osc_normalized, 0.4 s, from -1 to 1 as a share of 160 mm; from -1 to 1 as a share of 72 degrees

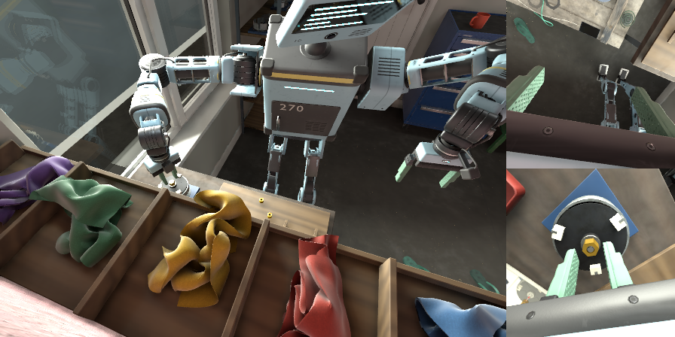R 430 -471 949, 0 0 -100, -80 59 0, 32. L 433 340 1122, 0 0 -100, 0 -100 0, 110. Base. Camera 940 -54 1685, -63 -12 -76, -18 98 -1

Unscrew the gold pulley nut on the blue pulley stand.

[0.003, 0.012, -0.123, -0.001, 0.001, -0.028, 0.41, 0.000, 0.000, 0.000, 0.000, 0.000, 0.000, -1.00, 0.000, 0.000, 0.000]
